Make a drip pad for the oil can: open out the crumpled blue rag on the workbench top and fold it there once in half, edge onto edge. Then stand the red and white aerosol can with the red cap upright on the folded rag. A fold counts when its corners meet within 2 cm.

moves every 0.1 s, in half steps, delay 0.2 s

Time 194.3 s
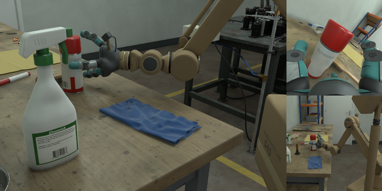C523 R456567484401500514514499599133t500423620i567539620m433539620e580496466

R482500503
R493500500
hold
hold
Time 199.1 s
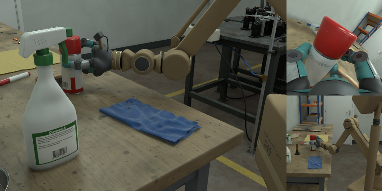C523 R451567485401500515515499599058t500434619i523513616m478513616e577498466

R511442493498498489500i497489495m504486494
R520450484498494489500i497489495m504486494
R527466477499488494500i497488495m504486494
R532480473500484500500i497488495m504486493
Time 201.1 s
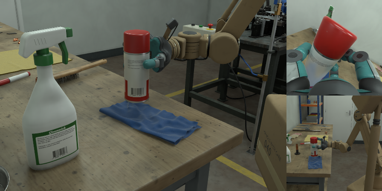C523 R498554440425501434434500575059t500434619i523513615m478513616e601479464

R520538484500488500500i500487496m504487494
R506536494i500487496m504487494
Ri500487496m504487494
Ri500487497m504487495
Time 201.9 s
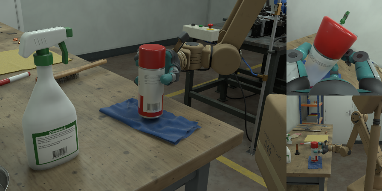C523 R505562434434500425425499566059t500434619i523513615m477513616e595483465

R502504501i500487497m504487495
R500510500i500487497m504487495
R500514500i500487496m504487494
R500514500i500487496m504487494
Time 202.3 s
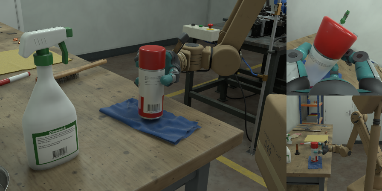C523 R505563434434500425425500566059t500434619i523513615m477513616e594483466

R502514501i500487496m504487494
R500512500i500487497m504487495
R500506500i500487497m504487495
Ri500487497m504487495
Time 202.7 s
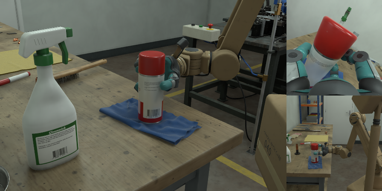C523 R505566435434500425425500566059t500434619i523513615m478513616e591486466

Ri500487497m504487495
Ri500487497m504487495
R502500501t500518500i498492498m505492496
Rt500506501i500497500m501497499
Rt500499500i501500500m499500500
hold
R501498498i501501500
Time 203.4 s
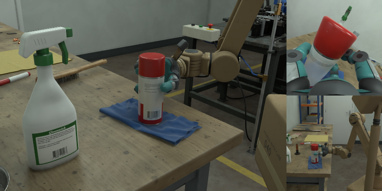C523 R505567435434500425425500566060t500432619i523514616m477513617e590487466

Rt500501500m499501500
Rt500498500i503502500m497502500
R500500500t500495501i511506502m489506502
Rt500491501i522512503m480512502
Rt500490500i524514503m476514502
Rt500495500i524514502m476514501
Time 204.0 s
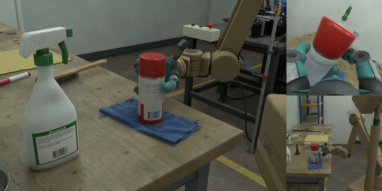C523 R505567434434500425425500566068t500428619i527516616m474515617e590487466

Rt500498500i521512501m478513501
Ri517510500m482510500
hold
hold
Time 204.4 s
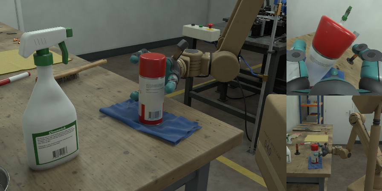C523 R505567434434500425425500566113t500420619i553530620m448530620e590487466

hold
hold
R519496522
R537490542
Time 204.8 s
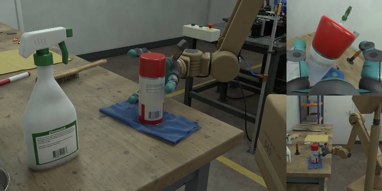C523 R505567434434500425425500566130t500420619i563537620m437536620e590487466

R543484548
R540478545
R537464542
R535448541
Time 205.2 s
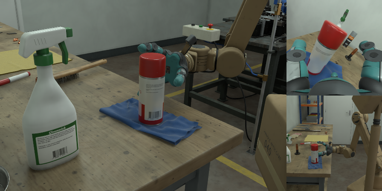C523 R512565443434500425425500566130t500420619i563537620m437536620e594484470

R533436538t500501500
R529434533t500502500
R519458519t500503500
hold
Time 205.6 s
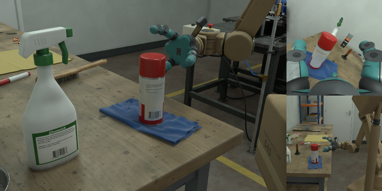C523 R520553452434501425425500566130t500420620i563537620m437536620e608476471

Rt500503500
hold
Rt500503500
hold
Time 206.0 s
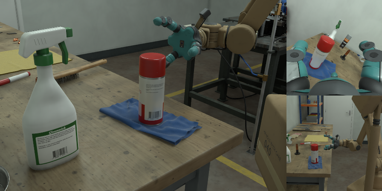C523 R521549453434500425425500566128t500424620i564537620m437536620e614474470

hold
hold
hold
hold
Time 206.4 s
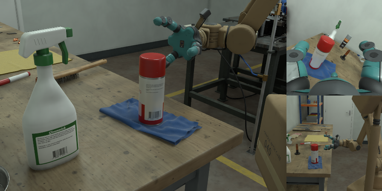C523 R521549453434500425425500566126t500426620i564537620m437536620e614474470

hold
hold
hold
hold
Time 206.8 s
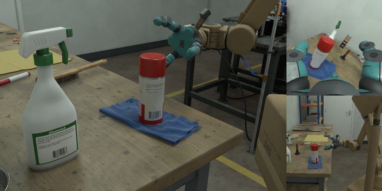C523 R521549453434500425425500566126t500426620i564537620m437536620e614474470

done
